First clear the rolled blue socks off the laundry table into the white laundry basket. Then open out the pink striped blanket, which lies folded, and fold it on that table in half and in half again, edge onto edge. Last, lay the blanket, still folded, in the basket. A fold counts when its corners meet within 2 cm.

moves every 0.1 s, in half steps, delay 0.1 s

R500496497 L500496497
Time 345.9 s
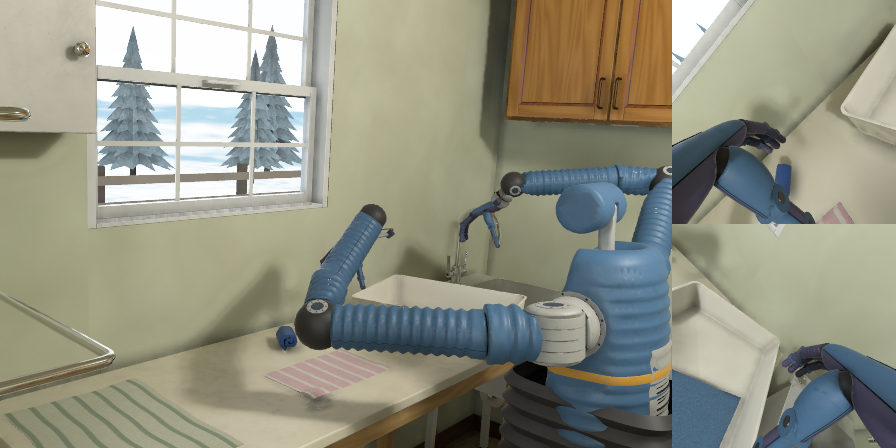C510 R632603808500600500425500567116t515473639i523611642m506611642r489611637e771540771 L515627734500600500575500433116t515527639i523389642m506389642r490388637e500621608

R501490496 L500492497
R501480496e495488503 L501482496e505512512
R501466496e496474505 L501466496e510512516
R501454496502500501500e495458503 L501454496502500501500e512498516
R501446496e494450500 L503446497e512486516
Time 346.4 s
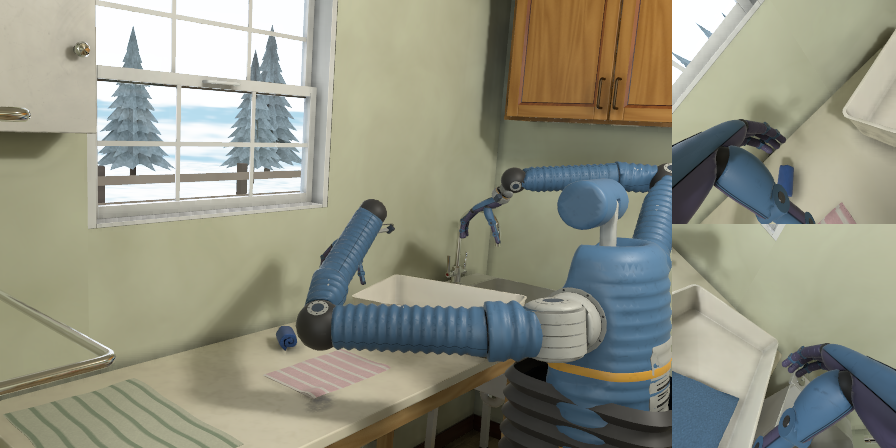C510 R632598808500600500425500567116t515473639i523611642m506611642r489611637e772538771 L515622734500600500575500433116t515527639i523389642m506389642r490388637e500622609

R501442496e493450499 L501444496e513482519
R500450497e493454502 L500450497e511480515
R500456497e492456503 L498458499e511478512
R500456497e493454502 L500458497e509476511
R500458497e493456502 L501460496e509476508
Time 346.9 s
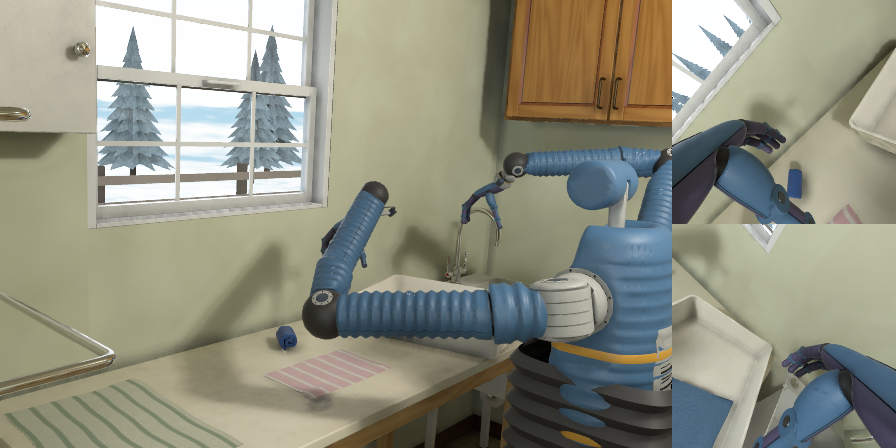C510 R632586807500600500425500567116t515473639i523611642m506611642r489611637e772526770 L515609734500600500574501433116t515527639i523389642m506389642r490388637e503616612

R501458496e492458503 L501458496e509476508
R501456496e492456503 L500458497e509476511
R500456497e492454503 L498456499e509474511
R500456497e490454505 L500456497e509474511
R500454497e490454505 L500458497e509476511
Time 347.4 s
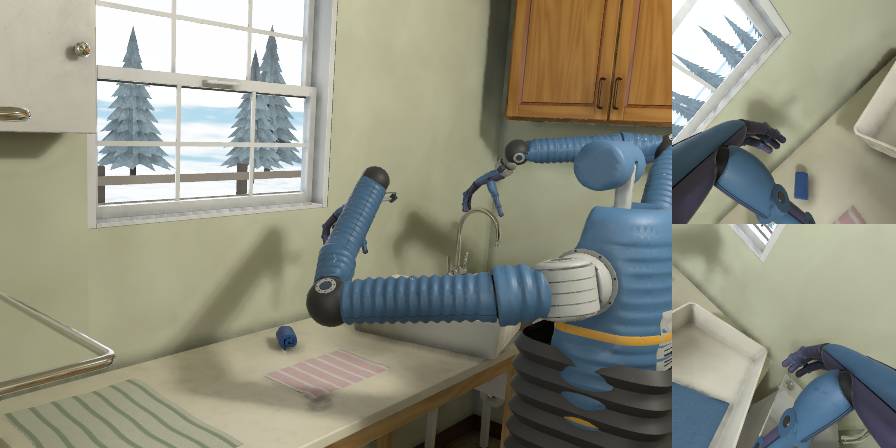C510 R632575807500600500425500567116t515473639i523611642m506611642r489611637e772514770 L515598734500600500574501433116t515527639i523389642m506389642r490388637e505609614

R500454497e492454503 L500456497e511476512
R500456497e490456505 L500460497e511480512
R500460497e491458508 L500462497e512482513
R500468497e491460508 L500468497e512488513
R498482496e491474508 L501482496e512502513
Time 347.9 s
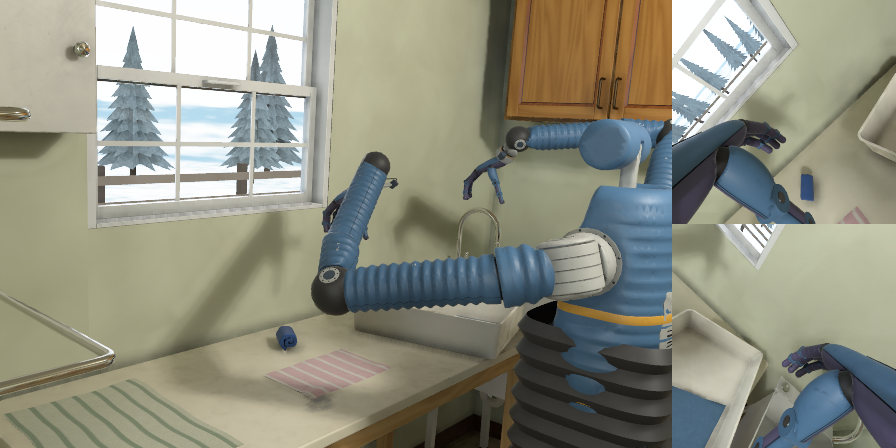C510 R632564808500600500425500567116t515473639i523611642m506611642r489611637e771503770 L515588734500600500575501433116t515527639i523389642m506389642r490388637e508603616

Re492492506 L501494496498500499500e509512513
R501498496
hold
hold
hold
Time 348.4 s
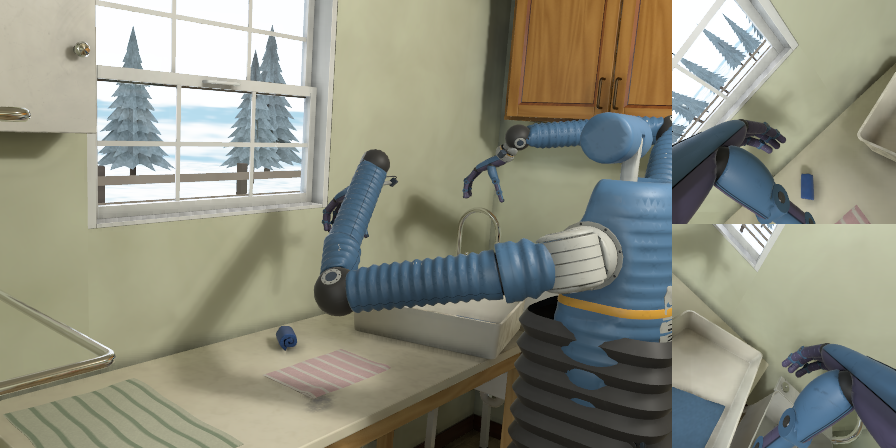C510 R631564808500600500425500567116t515473639i523611642m506611642r489611637e771500771 L515587734500600500575500433116t515527639i523389642m506389642r490388637e509604618

L490510494502494501500t500499500i500501500m500501500r500501500e495492488
L477528493502486501500t500496502i500505500m500505500r500505500e490486472
L461548490500478500500e492500469
L451562489500470500500t500494502i500505500m500505500r500505500e500520479
L444576488500466500500t500495501i500505500m500505500r500505500e504532483
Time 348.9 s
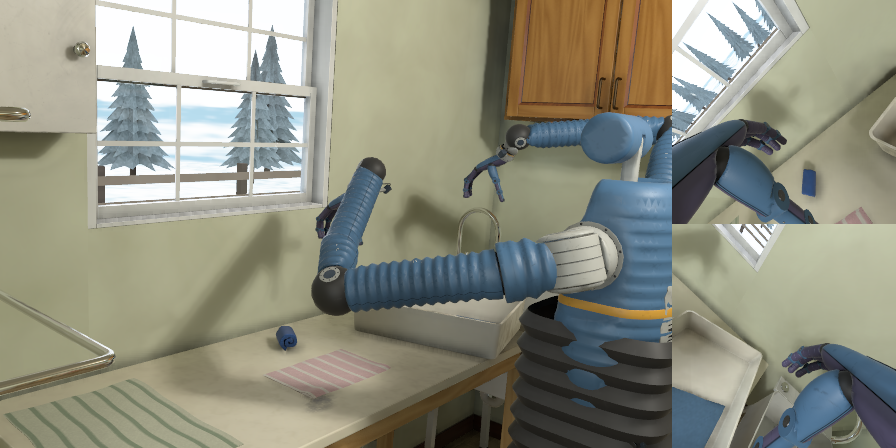C510 R632563808499600500425499567116t515473639i523611642m506611642r489611637e771500771 L509595733500600500582500443115t515523640i523394642m506394642r490393637e508602614

L443578490500464500500t500491503i500505501m500503500
L442578487502464501500t500499500i500501500m500501500r500501500
L444578488502466501500i500501500m500501500r500501500
L442580487500466500500
L441580489500464500500
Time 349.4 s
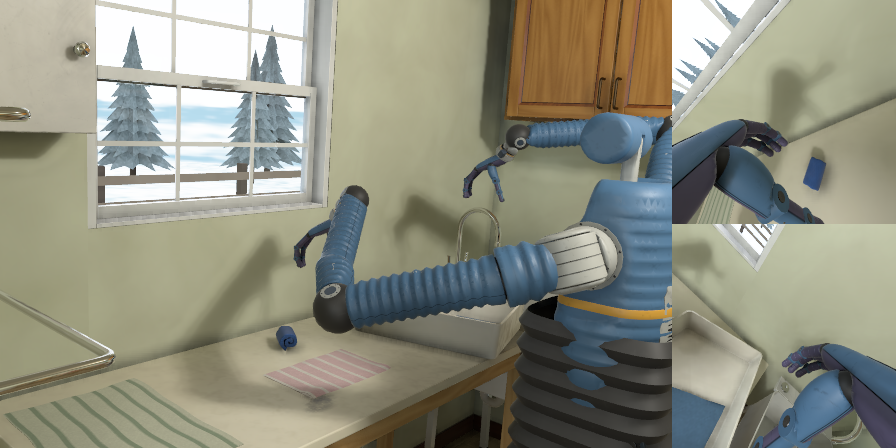C510 R632563808499600500425500567116t515473639i523611642m506611642r489611637e771500771 L494617731500600500596500472105t515518642i523398642m506397642r490397637e510611609

L441578489502464501500e510528501
L444580488500464503500
L442578487500464503500
L445578490500466500500
L448568490500470500500
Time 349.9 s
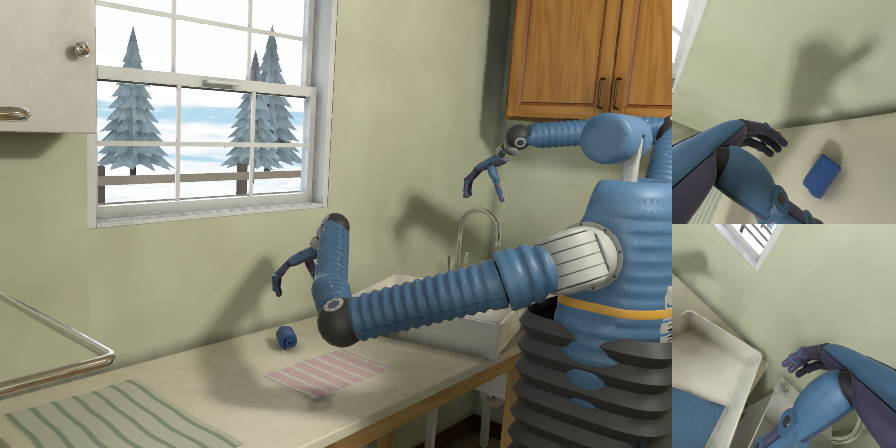C510 R632563808500600500425500567116t515473639i523611642m506611642r489611637e771500771 L478639728500600500600500505106t515519641i523399642m506398642r490398637e513620609

L457556492502474501500e511518515
L471540494500482503500e508510512
L482524493500488503500e505506510
L491508495
L497500497500498500500
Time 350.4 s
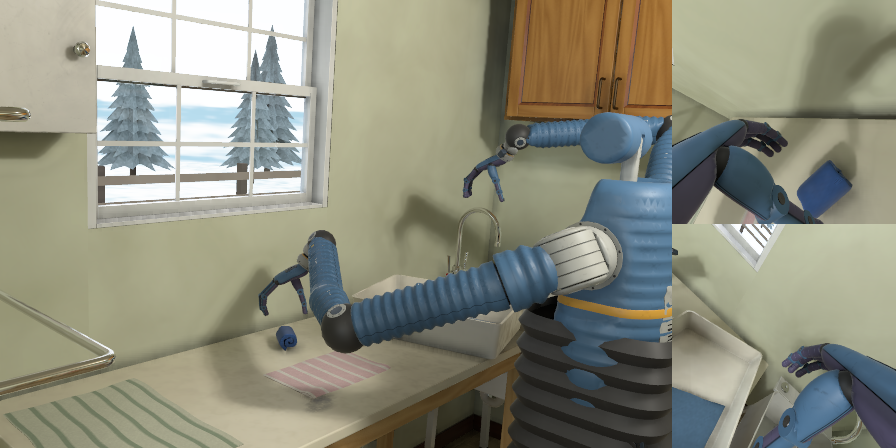C510 R632563808500600500425500567116t515473639i523611642m506611642r489611637e772500771 L470651727500600500597500522106t515519641i523399642m506398642r490398637e515624612

L500496497
hold
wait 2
L500494497
L501492496
L501492496
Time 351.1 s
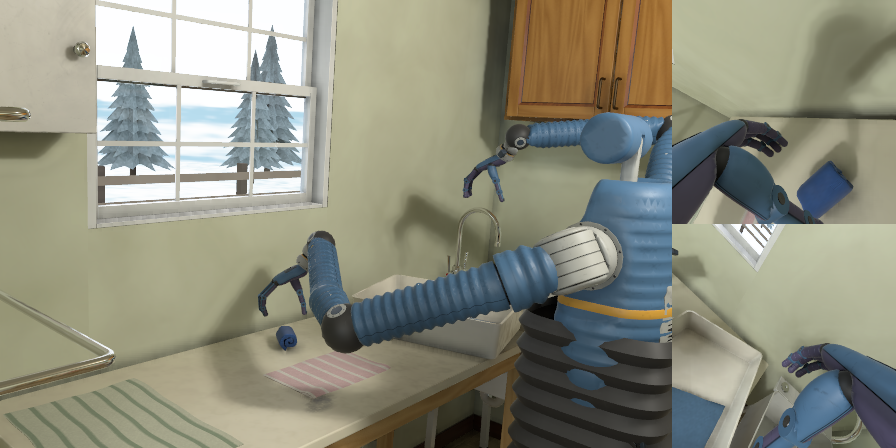C510 R632563808500600500425500567116t515473639i523611642m506611642r489611637e772500771 L469651727500600500597500523106t515519641i523399642m506398642r490398637e515624612

hold
hold
L500518497
L500540497
L501554498500498500500
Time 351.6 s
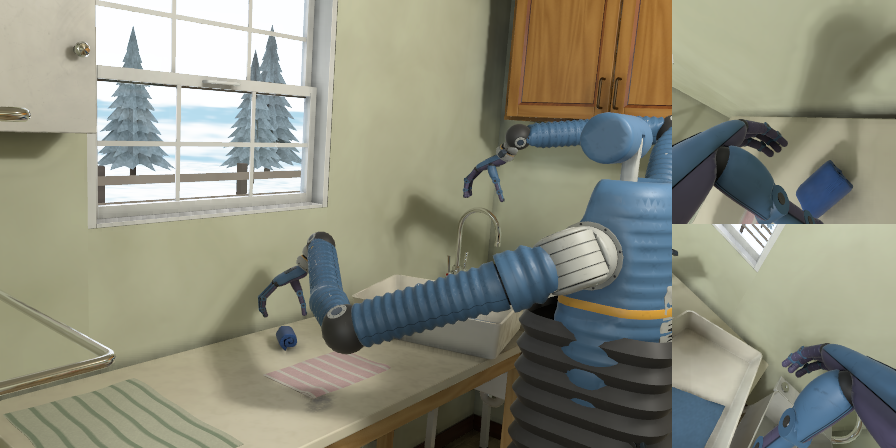C510 R632563808499600500425500567116t515473639i523611642m506611642r489611637e771500771 L469653727500600500597500523106t515519641i523399642m506398642r490398637e515624612

L500556500
L502558501
L500556500e510520504
L501548498e509516505
L501538498502498501500e509514505
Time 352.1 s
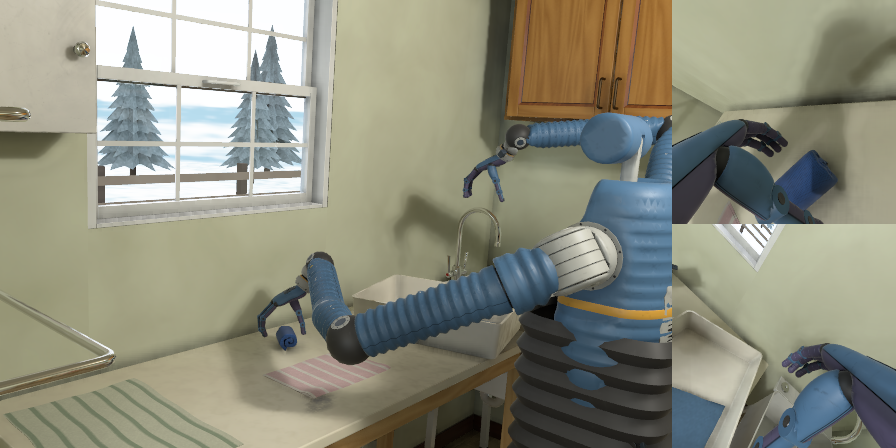C510 R632563808500600500425500567116t515473639i523611642m506611642r489611637e771500771 L469669727500600500597500524106t515519641i523399642m506398642r490398637e518631612

L501520498
hold
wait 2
Lt500496500i500503500m500504500r500504500
Lt500493501i500507500m500507500r500507500
Lt499493502i500510500m500510500r500510500
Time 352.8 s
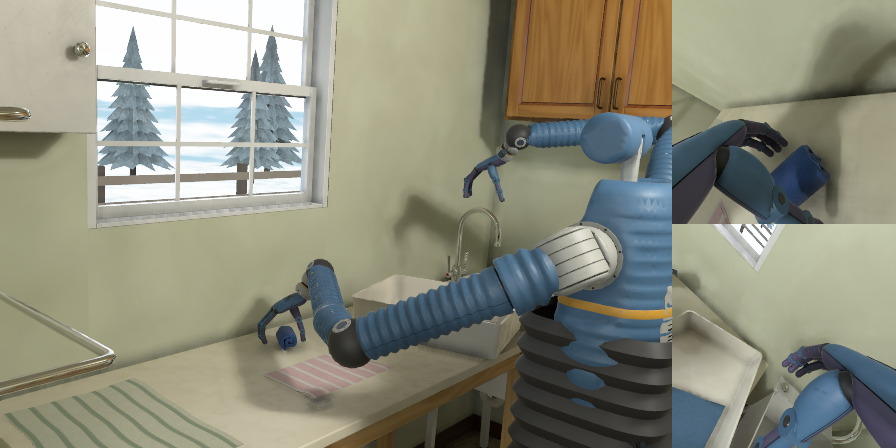C510 R632563808499600500425500567116t515473639i523611642m506611642r489611637e771500771 L469673728499600501597501524104t515518641i523399642m506399642r490398637e519633611

Lt499490500i500511500m500510500r500511500
Li500510500m500511500r500511500
Lt500494499i500510500m500511500r500511500
Lt500495500i500511500m500511500r500511500
Lt500494500i500511500m500511500r500511500
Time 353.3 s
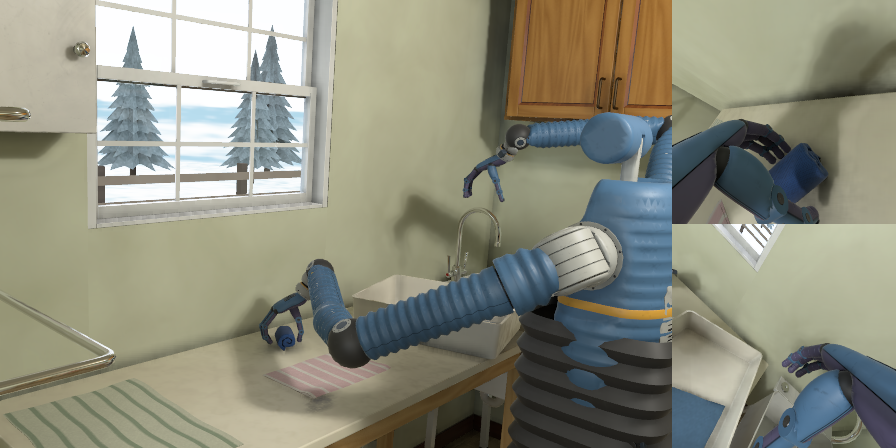C510 R632563808500600500425500567116t515473639i523611642m506611642r489611637e771500771 L469673728499600501597501524078t515506642i523413642m506413642r490413637e519633611

Lt501502501i500507500m500502500r499500500
Lt500493504i500503499m500501499r500501499
Lt500487504i499504499m500501499r500501499
Lt500483503i499504499m500503499r500502500
Lt500486502i499507499r500502500
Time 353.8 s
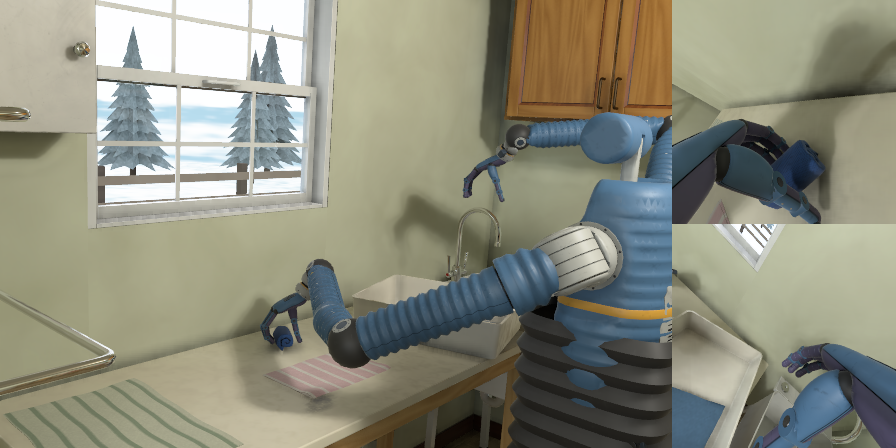C510 R632563808500600500425500567116t515473639i523611642m506611642r489611637e771500771 L469673727499600501597501524071t515506645i523421642m506420642r489419637e519633611

Lt500489500i500509498m500505499r500503500
Lr501504499
hold
hold
hold
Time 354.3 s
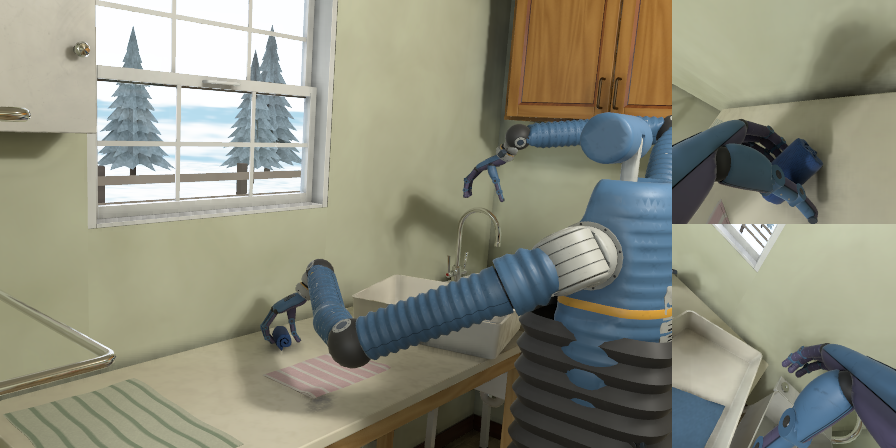C510 R632563808500600500425500567116t515473639i523611642m506611642r489611637e771500771 L469673728499600501597501524066t515502643i523422642m506422642r490421637e519633611

hold
Lt499490502i499508499m500504499
hold
hold
L500474497
L501452498
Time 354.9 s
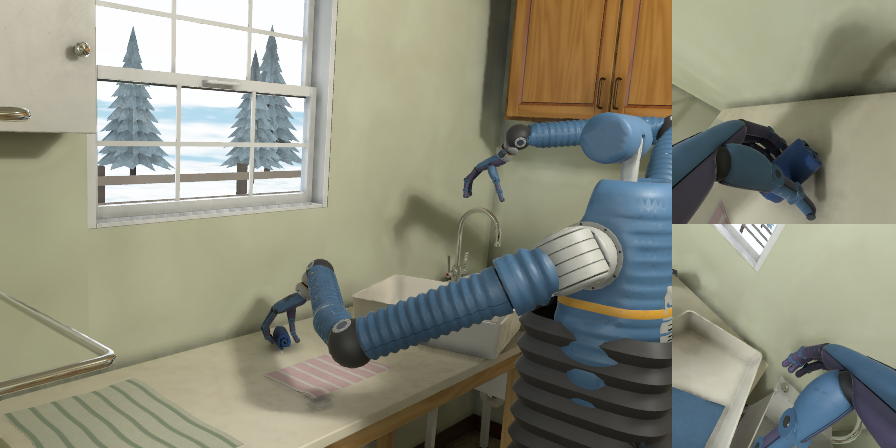C510 R632563808500600500425500567116t515473639i523611642m506611642r489611637e771500771 L470673727499600500597501524062t514500644i523424642m506423641r490422637e519633611

L506440500i500507499m500504500r500503500
L513438503500504500500
L523428507500510500500e488474508
L532420509498516499500t501492501i499507499m500503499r500503500e486470507
L539412510498520499500e488468508
